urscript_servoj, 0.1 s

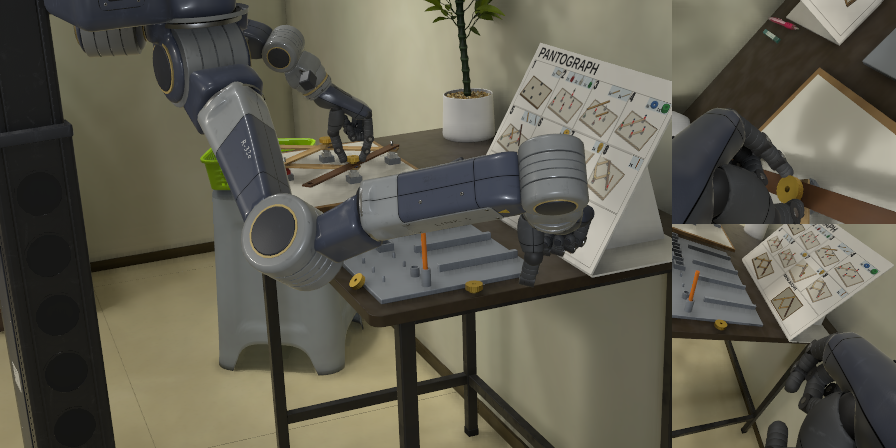R joints 87 59 -43 58 93 -109 -73, 359 -522 134, 6 30 -95, 70 67 26, 16, tips 18 25 107, 17 68 108, 6 43 74, -10 40 66, -22 39 60. L joints 65 87 -108 99 65 -38 29, 519 267 67, 1 2 -100, -96 29 0, 10, tips 13 -29 125, 16 -63 126, 7 -45 70, -10 -42 62, -21 -41 56. Torso joints 503. Base. Camera -366 -1539 629, 40 86 -33, 90 -44 -6
servoj([1.5106, 1.0325, -0.7563, 1.0131, 1.6202, -1.9098, -1.2809]) # right
rq_move(213) # right
set_thumb([0.018, 0.025, 0.107]) # right
set_index([0.017, 0.068, 0.108]) # right
set_middle([0.006, 0.043, 0.074]) # right
set_ring([-0.010, 0.040, 0.066]) # right
set_little([-0.022, 0.039, 0.060]) # right
servoj([1.1420, 1.5188, -1.8929, 1.7265, 1.1312, -0.6679, 0.5022]) # left
rq_move(228) # left
set_thumb([0.013, -0.029, 0.125]) # left
set_index([0.016, -0.063, 0.126]) # left
set_middle([0.007, -0.045, 0.070]) # left
set_ring([-0.010, -0.042, 0.062]) # left
set_little([-0.021, -0.041, 0.056]) # left
set_torso([0.503])
set_base([0.000, 0.000, 0.0000])

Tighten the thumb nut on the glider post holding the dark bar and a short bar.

rq_move(212) # right
set_ring([-0.010, 0.040, 0.065]) # right
set_little([-0.021, 0.039, 0.060]) # right
servoj([1.1419, 1.5186, -1.8936, 1.7260, 1.1313, -0.6681, 0.5013]) # left
rq_move(255) # left
set_thumb([0.010, -0.042, 0.122]) # left
set_index([0.020, -0.051, 0.122]) # left
set_little([-0.021, -0.041, 0.057]) # left
set_base([0.000, 0.000, 0.0002])
